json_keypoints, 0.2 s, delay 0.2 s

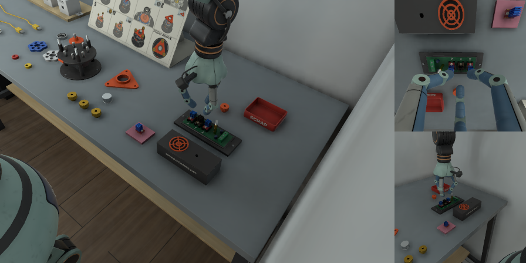R 493 -96 85, 0 0 -100, 39 92 0, 30, tips 0 -23 146, 20 12 146, -20 12 146. Base. Camera 65 -444 565, 53 44 -73, 69 -72 7
{"arm": {"points": [492.5, -96.1, 205.0, 482.7, -119.4, 85.0, 502.4, -73.1, 84.9], "thumb": [0.0, -23.0, 145.7], "index": [20.1, 11.6, 145.8], "middle": [-20.2, 11.6, 146.1]}, "base": [0.0, 0.0, 0.000]}

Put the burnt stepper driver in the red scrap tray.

{"arm": {"points": [497.1, -94.1, 202.3, 488.4, -116.2, 82.2, 507.1, -72.0, 82.3], "thumb": [0.0, -22.1, 146.4], "index": [19.0, 11.5, 146.3], "middle": [-19.7, 11.1, 146.6]}, "base": [-0.2, 0.1, 0.000]}
